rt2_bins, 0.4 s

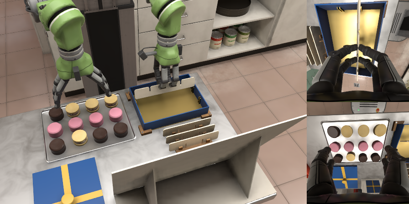R 400 -131 1011, 0 0 -100, -4 100 0, 126, tips 18 -74 147, 18 74 147, -18 74 147, -18 -74 147. L 368 136 954, 16 -5 -99, -99 -5 -16, 0, tips 18 6 146, 18 -6 145, -18 -6 145, -18 6 145. Base. Camera 1014 -100 1630, -64 19 -75, 28 96 1

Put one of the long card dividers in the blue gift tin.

0 128 128 128 128 128 128 0 128 128 128 128 128 128 128 128 128 128 128 128 128 127 121 135 128 128 254 128 128 128 128 128 128 128 128 128 128 128 128 128 128 128
